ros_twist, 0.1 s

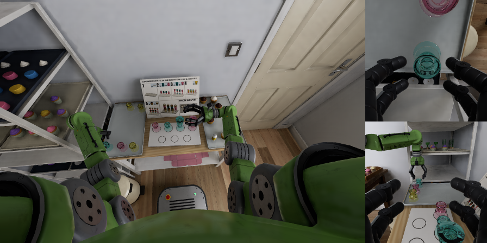R 517 -69 240, 1 100 0, 100 -1 0, 66, tips 18 -41 146, 18 41 146, -18 41 146, -18 -41 146. L 462 470 88, 0 10 -99, -100 1 0, 52, tips 19 33 147, 18 -34 147, -18 -33 147, -18 34 147. Base. Camera 104 -6 816, 54 -5 -84, -9 -100 0

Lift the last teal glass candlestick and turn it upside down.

right_twist: {linear: {x: 0.000, y: 0.000, z: 0.000}, angular: {x: 0.00, y: 0.00, z: 0.00}}
right_gripper: {position: 0.066}
right_thumb: {thumb_x: 0.000, thumb_y: 0.000, thumb_z: 0.000}
right_index: {index_x: 0.000, index_y: 0.000, index_z: 0.000}
right_middle: {middle_x: 0.000, middle_y: 0.000, middle_z: 0.000}
right_ring: {ring_x: 0.000, ring_y: 0.000, ring_z: 0.000}
left_twist: {linear: {x: 0.000, y: 0.002, z: -0.009}, angular: {x: 0.00, y: 0.00, z: 0.00}}
left_gripper: {position: 0.052}
left_thumb: {thumb_x: 0.000, thumb_y: 0.000, thumb_z: 0.000}
left_index: {index_x: 0.000, index_y: 0.000, index_z: 0.000}
left_middle: {middle_x: 0.000, middle_y: 0.000, middle_z: 0.000}
left_ring: {ring_x: 0.000, ring_y: 0.000, ring_z: 0.000}
cmd_vel: {linear: {x: 0.000, y: 0.000}, angular: {z: 0.00}}
